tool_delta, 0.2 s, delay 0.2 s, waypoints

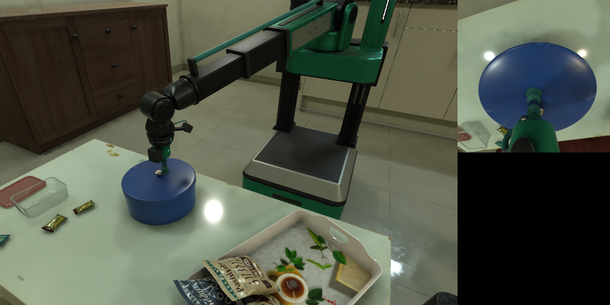R -171 460 640, 0 100 0, 89 0 -46, 40. Camera 548, 1 52 85, 100 -2 0

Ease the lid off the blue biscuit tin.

R500500496500499500500
